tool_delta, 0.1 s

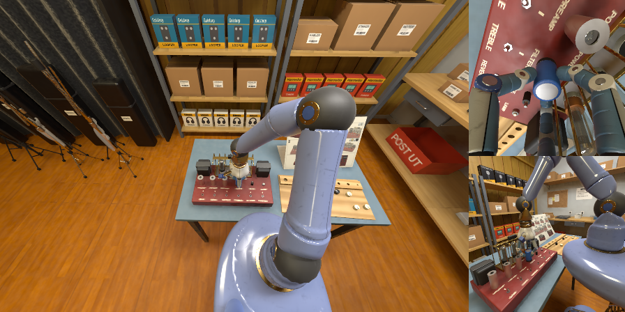R 23 690 386, 0 100 2, 0 -2 100, 30, tips 0 -23 146, 20 11 147, -20 11 146. Base. Head 0 52. Camera 794, 0 79 61, 100 0 0

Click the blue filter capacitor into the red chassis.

R500500498500500500502t500498499i500500500m500500500 B500500500
